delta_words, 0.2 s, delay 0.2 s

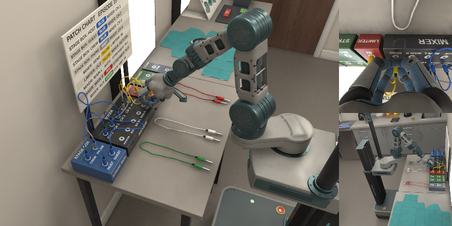R -81 815 947, -56 79 23, -78 -42 -47, 10, tips 0 -8 157, 10 0 158, 0 20 156, -19 0 156. Base. Camera 1758, 1 68 73, 100 -2 0

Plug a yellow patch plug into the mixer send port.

R down 7 close 10t500507497i487500493m500492496r509500495 B500500500
